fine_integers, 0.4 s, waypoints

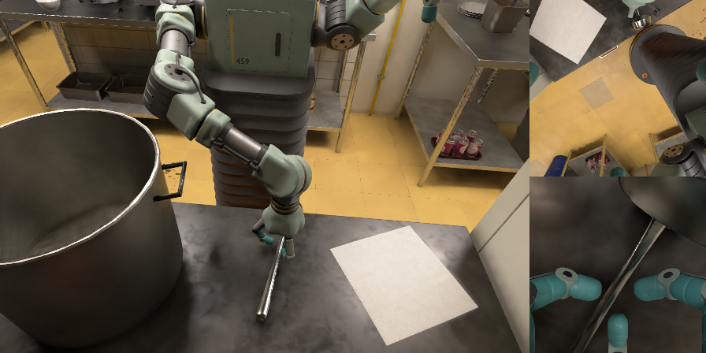R 499 99 15, 0 0 -100, 16 99 0, 32, tips 0 -24 132, 21 12 132, -21 12 132. L 391 229 548, 0 0 -100, 0 -100 0, 142, tips 0 82 147, 71 -41 147, -71 -41 147. Camera 960 82 693, -72 -4 -70, -9 100 3
49900,9942,1550,-2513,-31312,-48,3203,0,-2389,13247,2082,1201,13241,-2086,1212,13243,39051,22929,54796,31388,6,-45,14210,0,8200,14657,7107,-4105,14653,-7110,-4104,14653

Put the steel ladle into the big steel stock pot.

49884,9928,-347,-2511,-31313,-44,3201,0,-2425,13186,2103,1224,13255,-2107,1236,13257,39048,22935,54793,31389,7,-47,14210,0,8200,14657,7107,-4105,14653,-7110,-4104,14653
